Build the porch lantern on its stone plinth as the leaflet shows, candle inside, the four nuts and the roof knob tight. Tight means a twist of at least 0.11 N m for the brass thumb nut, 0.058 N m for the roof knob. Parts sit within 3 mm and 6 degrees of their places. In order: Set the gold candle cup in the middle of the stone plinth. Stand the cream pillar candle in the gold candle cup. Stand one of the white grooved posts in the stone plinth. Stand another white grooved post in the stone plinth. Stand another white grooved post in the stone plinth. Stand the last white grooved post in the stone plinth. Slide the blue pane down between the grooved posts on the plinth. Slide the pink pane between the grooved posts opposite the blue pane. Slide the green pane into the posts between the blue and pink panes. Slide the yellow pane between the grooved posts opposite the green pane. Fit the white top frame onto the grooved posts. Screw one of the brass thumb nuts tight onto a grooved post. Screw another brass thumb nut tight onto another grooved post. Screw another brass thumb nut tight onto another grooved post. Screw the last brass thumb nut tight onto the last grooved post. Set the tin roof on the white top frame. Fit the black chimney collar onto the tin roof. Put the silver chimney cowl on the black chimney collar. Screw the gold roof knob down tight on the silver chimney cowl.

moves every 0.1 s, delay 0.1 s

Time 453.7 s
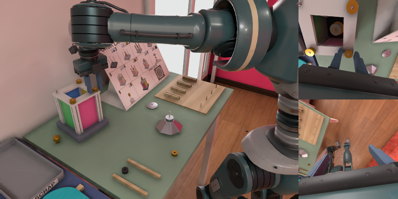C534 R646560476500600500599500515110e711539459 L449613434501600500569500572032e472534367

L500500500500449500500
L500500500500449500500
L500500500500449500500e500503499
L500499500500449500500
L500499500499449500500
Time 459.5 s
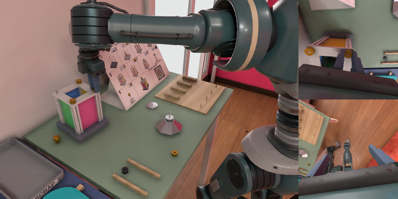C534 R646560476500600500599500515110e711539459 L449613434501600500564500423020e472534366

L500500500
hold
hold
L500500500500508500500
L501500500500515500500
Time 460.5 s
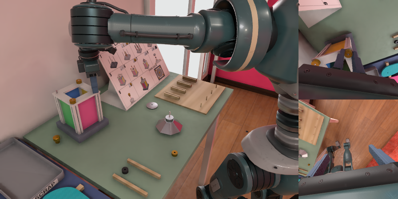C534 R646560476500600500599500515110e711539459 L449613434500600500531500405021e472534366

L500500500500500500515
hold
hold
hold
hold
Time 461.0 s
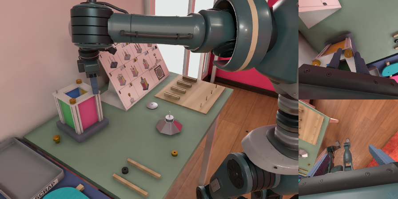C534 R646560476500600500599500515110e711539459 L449613434500600500530500405036e472534366

hold
R500498500e500497500 L500497500e500500499
R500491500e500490500 L500491500e500493499
R500483500e500483500 L500483500e500484500
R500479500e500480500 L500479500e500480500
R500480500e500480500 L500480500e500481500
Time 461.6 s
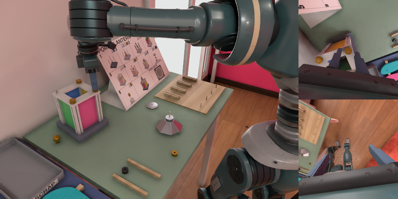C534 R645555476500600500599500515110e711534459 L449608434500600500530500405036e472531366

R500483500e500482500 L500483500e500482501
R500491500e501490500 L500491500e500488501
hold
R500500500
hold
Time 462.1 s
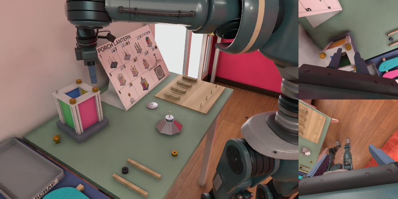C534 R646549476500600500599500515110e711527459 L449602434500600500530500405036e472523366

hold
L508501495500499500500
L516502490500497500500
L523504486500495500500
L528507484500494500500
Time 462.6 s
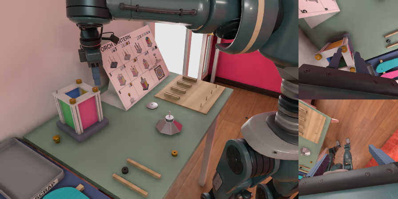C534 R645549476500600500599500515110e711527459 L454603431500600500533500406036e473521364

L530509483500494500500
L530510484500494500500
L528513484499494499500
L526515485500494499500
L524518486500495500500
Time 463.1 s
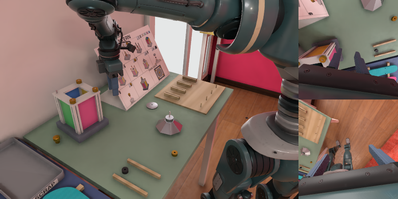C534 R646549476500600500599500515110e711527459 L470609422500600500544500410036e476515359

L524519485500495500500e500501498
L524520486500494500500
L524520487500494500500
L526521486500494499500
L527520486500494500500
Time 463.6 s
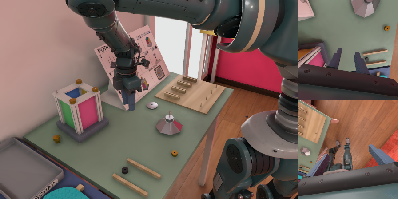C534 R645549476500600500599500515110e711527459 L484620414500600500554500416036e475515359

L527520485500493500500
L527519484500493500500
L528520484500493500500
L528520485500493500500
L527519486500493500500
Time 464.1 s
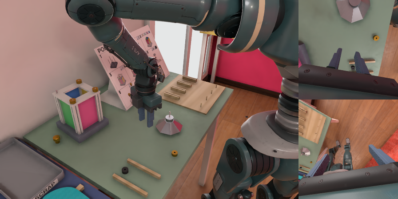C534 R646549476500600500599500515110e711527459 L499631406500600500564500423036e473519362

L526518485500493500500
L523515486500494500500
L521513488500495499500
L519512490500495499500
L518512490499495500505
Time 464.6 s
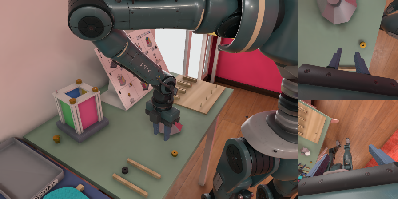C534 R646549476500600500599500515110e711527459 L512640398501600500573500431036e471528369

L517511491499495500500
L515510492500496500500
L513509492500496500500
L511507494500496500500
L508504496
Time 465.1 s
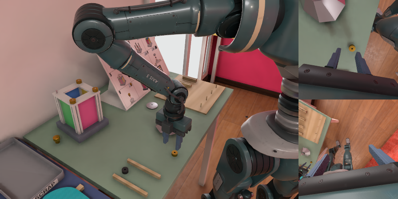C534 R646549476500600500599500515110e711527459 L521646394501600500578499438041e470537374

L505502498e501506499
L503501499500499500500e501504496
Le501502495
hold
hold
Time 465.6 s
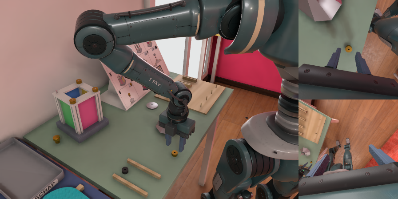C534 R646549476500600500599500515110e711527459 L523646393500600500580499439041e470540374

hold
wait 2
L500500500500500500503
L500501500
L500503500500500500497
L500505500
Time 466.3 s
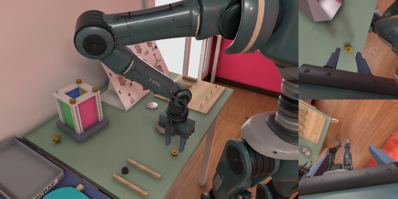C534 R646549476500600500599500515110e711527459 L523647393500600500580500439044e471541374

L500506500500500500495
L500506500e502507494
L500506499e503508490
L500507498e503508491
L500507499e502507494
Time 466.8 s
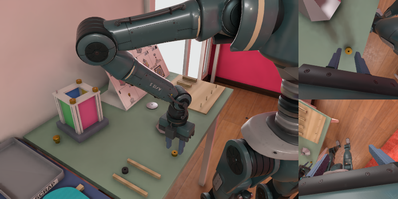C534 R646549476500600500599500515110e711528459 L523650392501600500580499439038e471544372

L500506501500500500503e502507495
L501506500500500500497e502507495
L501506500e502506496
L500506500
L500505500
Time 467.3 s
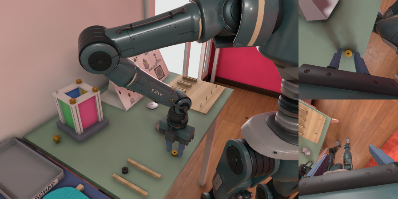C534 R645549476500600500599500515110e711527459 L523654393500600500580500439035e472548369

L500503500
L500501500
hold
L500500500500500500477
hold
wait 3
